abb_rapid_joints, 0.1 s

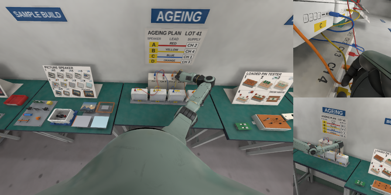R joints 42 47 51 69 -83 -152, 781 -326 966, 90 -2 -43, 3 100 2, 5, tips 22 39 128, 24 74 131, 8 53 85, -13 49 76. Torso joints 605. Base. Camera 103 -2 1575, 58 -1 -82, -2 -100 0
MoveAbsJ [41.7,47.2,50.6,69.2,-83.2,-152.3], vmax, fine, tool0;
g_MoveTo 5.2;
Set_thumb [21.9,38.8,128.1];
Set_index [23.8,73.6,130.5];
Set_middle [8.2,52.6,84.5];
Set_ring [-13.3,49.4,76.4];
Set_torso [604.7];
Set_base [0.0,0.0,0.0];

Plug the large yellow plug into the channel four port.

MoveAbsJ [41.7,47.2,50.7,69.5,-83.0,-151.9], vmax, fine, tool0;
g_MoveTo 8.3;
Set_thumb [22.1,36.6,128.6];
Set_index [23.2,76.4,130.9];
Set_middle [8.2,52.4,87.3];
Set_ring [-13.4,48.3,80.1];
